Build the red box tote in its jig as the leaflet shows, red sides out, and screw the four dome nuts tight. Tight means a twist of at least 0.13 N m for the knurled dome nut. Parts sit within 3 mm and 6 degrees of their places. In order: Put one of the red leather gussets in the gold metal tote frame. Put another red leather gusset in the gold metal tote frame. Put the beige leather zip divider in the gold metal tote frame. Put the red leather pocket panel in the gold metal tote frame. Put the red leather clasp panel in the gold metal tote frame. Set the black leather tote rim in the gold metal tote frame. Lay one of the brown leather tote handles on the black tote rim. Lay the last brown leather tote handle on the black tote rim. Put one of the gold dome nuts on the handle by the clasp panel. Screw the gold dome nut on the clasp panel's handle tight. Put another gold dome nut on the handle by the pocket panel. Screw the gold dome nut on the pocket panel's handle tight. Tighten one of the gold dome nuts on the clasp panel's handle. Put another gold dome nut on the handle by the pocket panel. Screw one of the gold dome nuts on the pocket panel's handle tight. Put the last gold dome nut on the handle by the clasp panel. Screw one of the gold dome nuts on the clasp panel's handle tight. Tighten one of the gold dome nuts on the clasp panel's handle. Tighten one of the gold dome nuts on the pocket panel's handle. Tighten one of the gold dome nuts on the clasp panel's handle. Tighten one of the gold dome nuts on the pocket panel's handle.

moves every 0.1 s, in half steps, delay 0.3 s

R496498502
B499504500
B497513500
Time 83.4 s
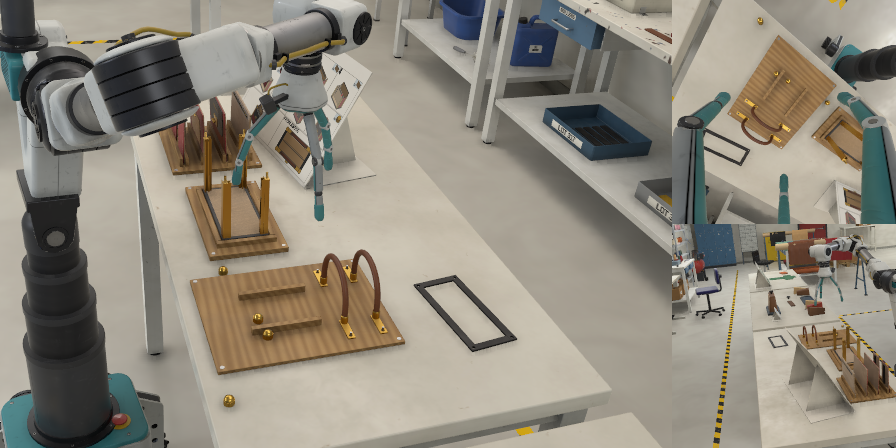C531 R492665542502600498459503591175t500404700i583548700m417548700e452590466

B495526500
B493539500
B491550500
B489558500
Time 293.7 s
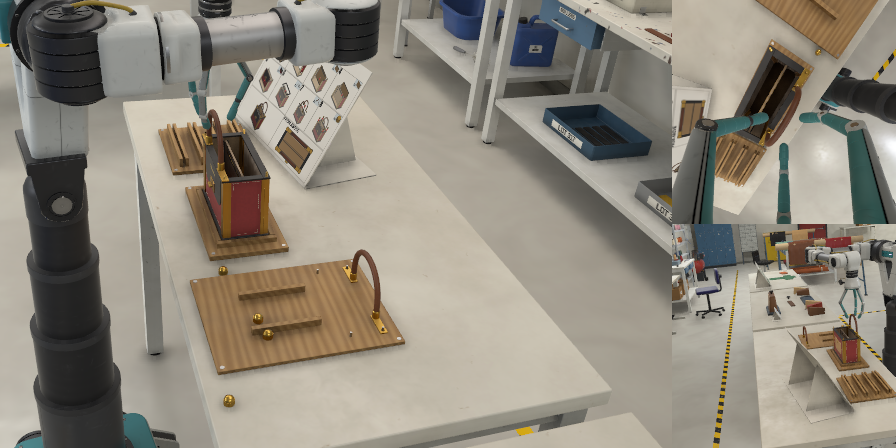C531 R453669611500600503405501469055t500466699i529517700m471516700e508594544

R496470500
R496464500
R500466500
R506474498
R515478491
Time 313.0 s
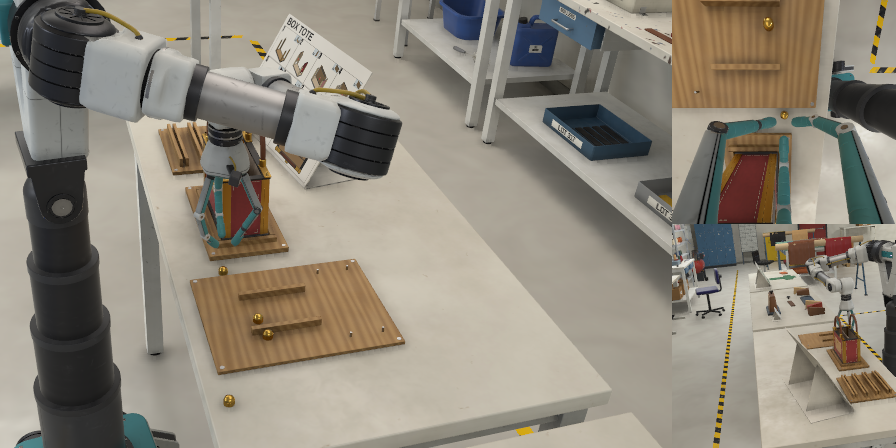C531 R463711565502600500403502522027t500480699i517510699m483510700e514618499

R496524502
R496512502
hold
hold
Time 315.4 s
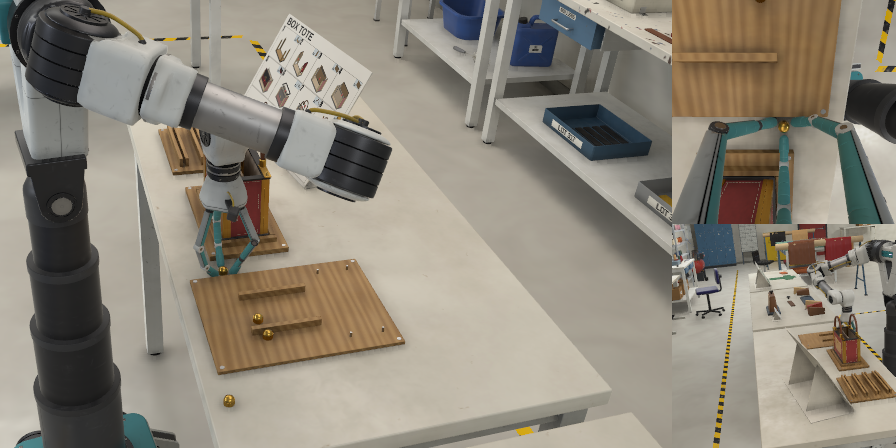C531 R462727566502600500403502522023t500482699i515509699m485509699e512627501

Rt500499500i501500500m500499500
Rt500504498i494497498m505497498
Rt500508497i489494496m510494496
Rt500512496i485491494m514492494
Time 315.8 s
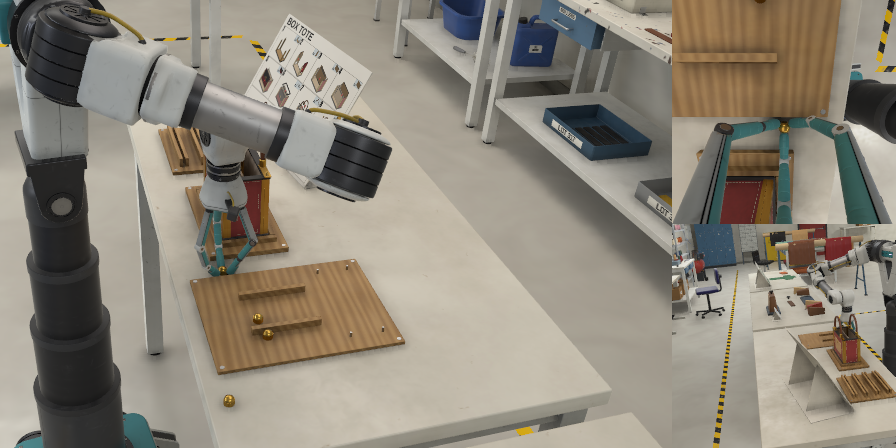C531 R462727566502600500403502522015t500487700i513508700m488507700e512627501

hold
hold
hold
hold
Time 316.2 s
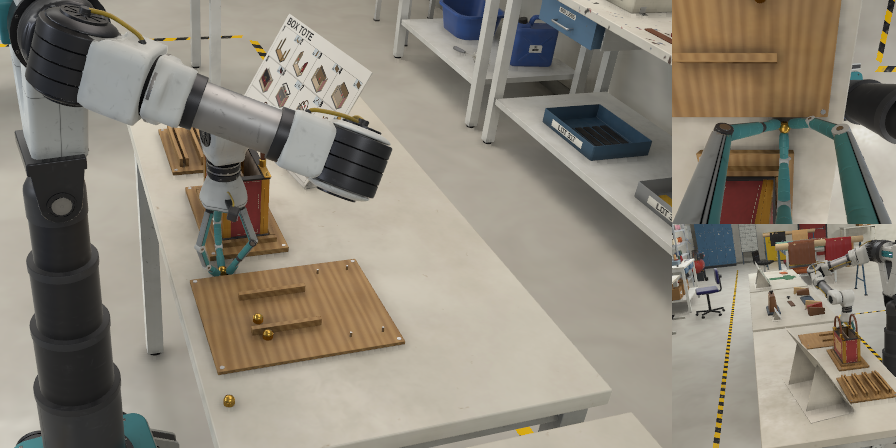C531 R462727566502600500403502522013t500488699i512507699m489506699e512627501

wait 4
R498500500
hold
hold
R498492500
R498484500t500509497i486492495m514494495
R496478500
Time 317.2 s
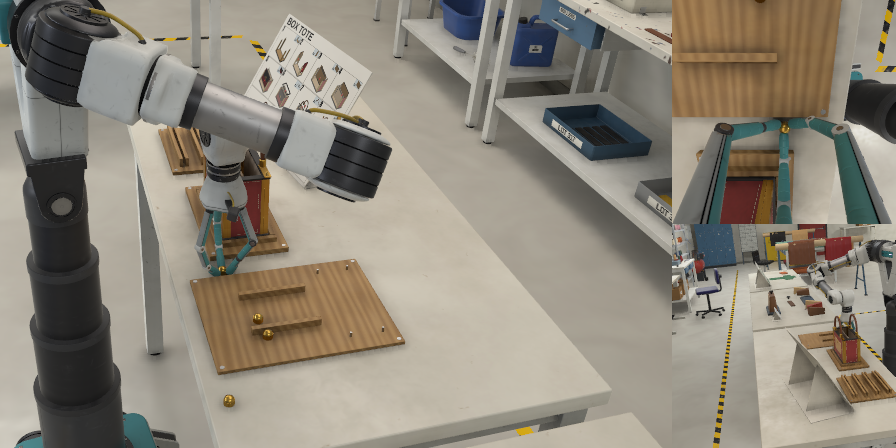C531 R462727566502600500403502522012t500488699i512507699m489506699e512627501

R496474502e506482498
R496468502
R498460502
R496456500
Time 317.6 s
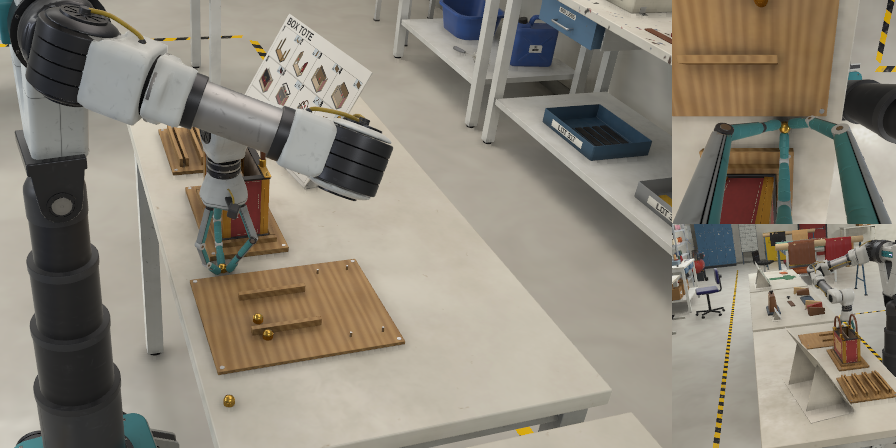C531 R462725566502600500403502522013t500488699i512507699m490507699e512626500

R496456500
R496468500
hold
R498492500
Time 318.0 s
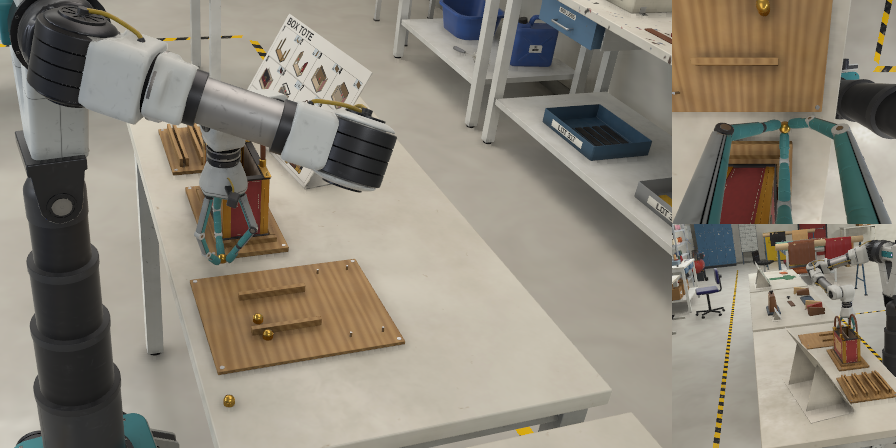C531 R462719566502600500403502522013t500488699i512507699m490507699e513623500

Ri485493494m513493495
hold
hold
R498496502500484498500
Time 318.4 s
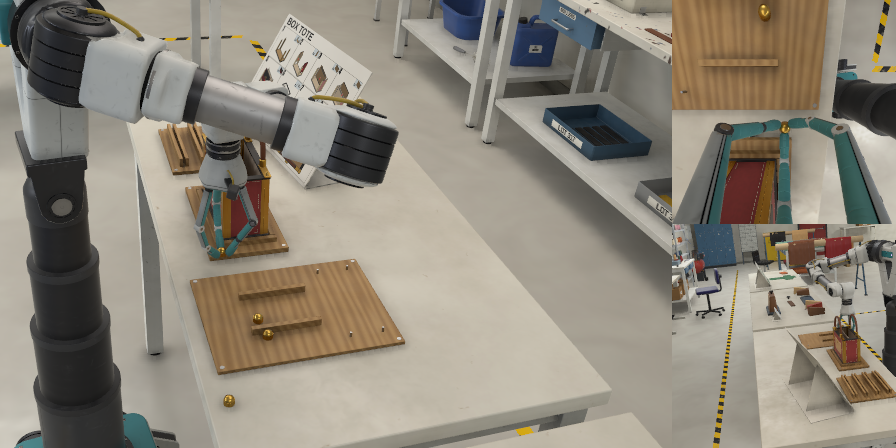C531 R462716566502600500403502522013t500488699i512507699m490507699e514621500

R498492502500470498500
R498484502500458500500e506474502
R496478502500454500500
R496472500500452500500
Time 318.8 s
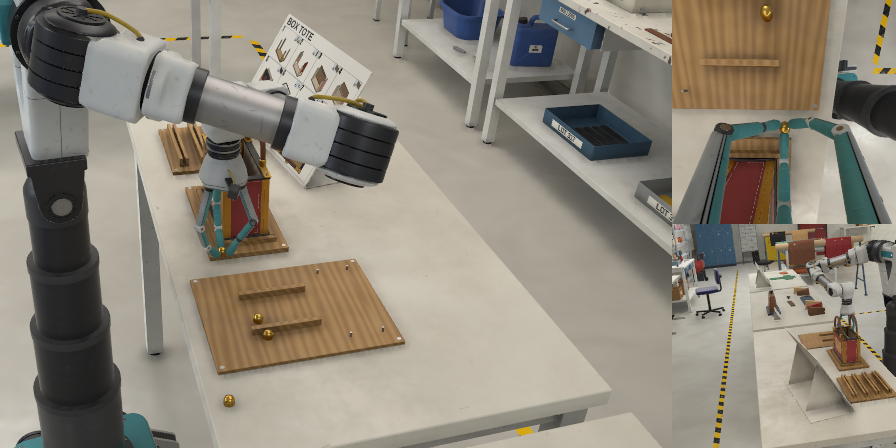C531 R462716566503600500402503519013t500488699i512507699m489506699e514621500

R496466500500452500500
R498460500500452500500
R498454502500452500500
R498450502500452500500
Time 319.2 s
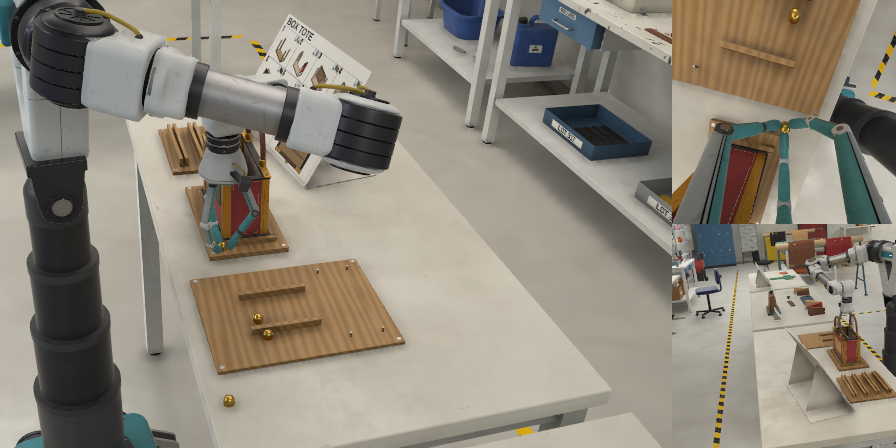C531 R463712566503600501400503493013t500488699i512507699m489506699e515617502

R498448502500452500500e504454498
R498448502500452500500
R498450502500452500500
R498450500498452500500
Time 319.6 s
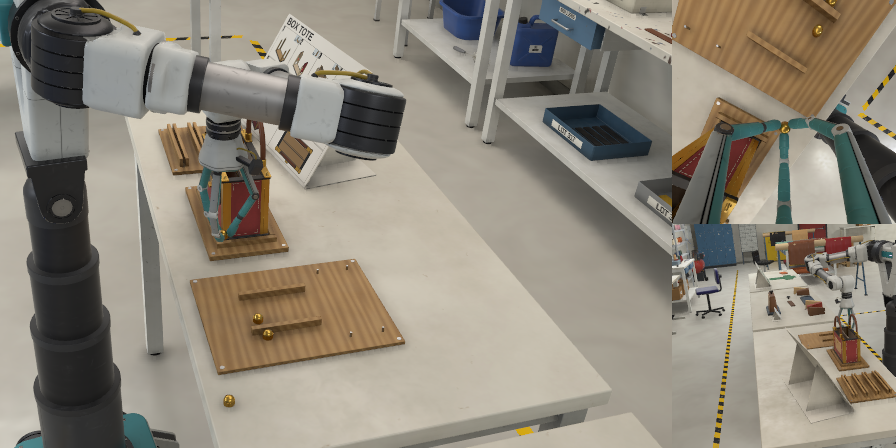C531 R464705567502600502406503467013t500488699i512507699m489506699e516611502

R498450500498452500500m514494494
R498448502500452500500
R496448502500452500500
R496450504500452498500e502460496
